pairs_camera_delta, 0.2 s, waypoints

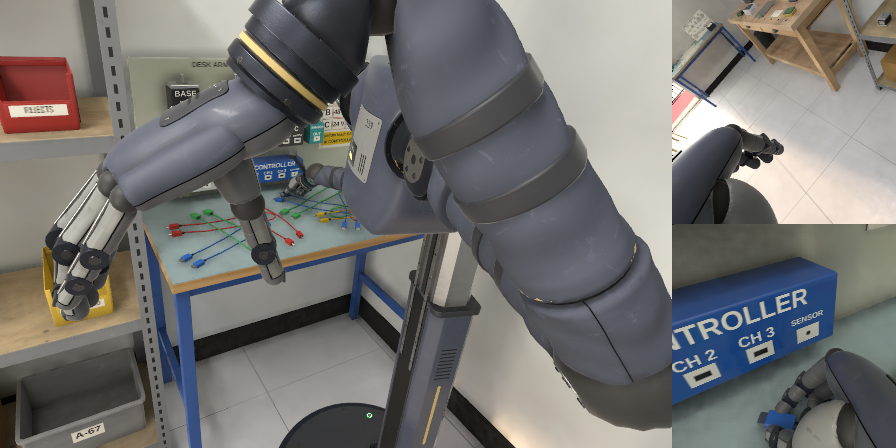R -188 -113 1604, -71 54 45, 22 -43 87, 1, tips 16 37 124, 16 62 126, 6 44 69, -10 40 61, -21 40 56. L -102 34 296, -9 88 46, 97 -3 24, 96, tips 15 12 123, 21 -106 124, 4 -106 125, -13 -107 122, -28 -104 102. Base. Camera 666, 9 -88 -46

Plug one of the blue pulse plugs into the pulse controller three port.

R: position x=+3 y=-22 z=-13 rotation rx=-0.3 ry=+3.5 rz=+1.6 grip=-1 thumb thumb_x=+3 thumb_y=+34 thumb_z=-18 index index_x=+8 index_y=-38 index_z=-20 middle middle_x=+0 middle_y=+0 middle_z=-3 ring ring_x=+0 ring_y=+0 ring_z=-2 little little_x=+0 little_y=+0 little_z=-2 | L: position x=+0 y=-1 z=+0 | base forward=+0 left=+0 turn_left=+0.0
